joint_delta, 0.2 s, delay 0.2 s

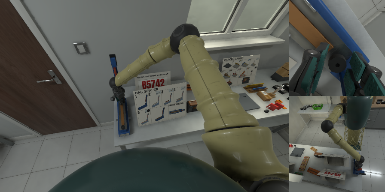R joints 104 5 46 92 -84 -46 -44, 737 109 109, 14 1 -99, 80 59 11, 36. Torso joints 803. Base. Head -8 49. Camera 127 -10 848, 65 -9 -76, -13 -99 0

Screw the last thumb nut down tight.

R499500500499500500502484 T502 B500500500 E499499
